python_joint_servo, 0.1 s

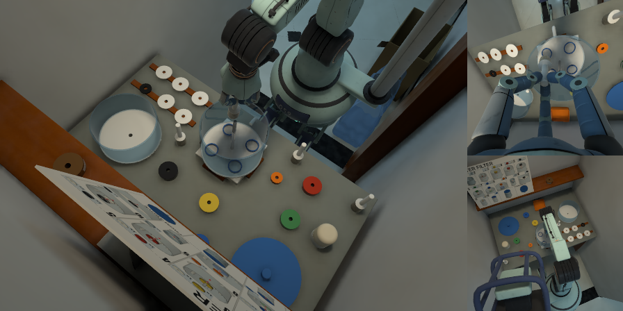R joints 5 -9 109 -7 76 -49, 316 -61 239, -13 -12 -98, 68 71 -18, 9, tips 0 -14 146, 10 6 146, -10 6 146. Torso joints 155. Base. Camera 713 192 916, -36 -22 -91, -62 79 6
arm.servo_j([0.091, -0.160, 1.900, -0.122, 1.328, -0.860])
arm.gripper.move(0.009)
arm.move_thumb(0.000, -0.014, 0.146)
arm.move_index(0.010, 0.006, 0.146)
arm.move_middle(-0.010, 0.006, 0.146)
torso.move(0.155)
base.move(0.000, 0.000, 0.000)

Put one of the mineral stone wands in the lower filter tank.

arm.servo_j([0.092, -0.126, 1.981, -0.136, 1.211, -0.842])
arm.gripper.move(0.000)
arm.move_thumb(0.000, -0.004, 0.142)
arm.move_index(0.000, -0.001, 0.140)
arm.move_middle(0.000, 0.000, 0.140)
